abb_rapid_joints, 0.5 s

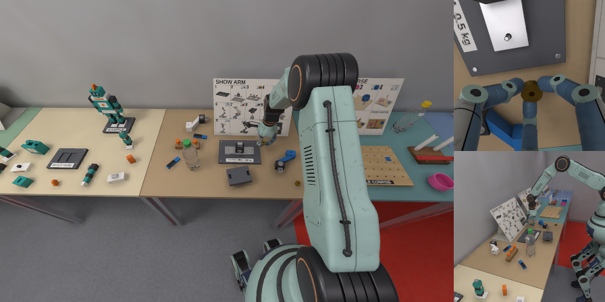R joints 16 47 88 4 36 39, 515 -159 64, 1 0 -100, 53 -85 0, 19, tips 0 -15 146, 17 10 147, -15 9 146. Torso joints 262. Base. Camera 42 188 780, 55 -18 -82, -30 -95 0
MoveAbsJ [16.3,46.7,88.4,4.4,36.4,38.7], vmax, fine, tool0;
g_MoveTo 18.8;
Set_thumb [0.0,-15.4,146.3];
Set_index [16.7,9.7,146.8];
Set_middle [-14.9,9.3,145.9];
Set_torso [262.0];
Set_base [0.0,0.0,0.0];

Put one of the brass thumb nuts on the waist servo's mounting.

MoveAbsJ [10.4,45.6,92.3,3.9,32.7,36.0], vmax, fine, tool0;
g_MoveTo 4.1;
Set_thumb [0.0,-2.8,140.8];
Set_index [0.1,-1.7,137.7];
Set_middle [-0.5,2.6,138.9];
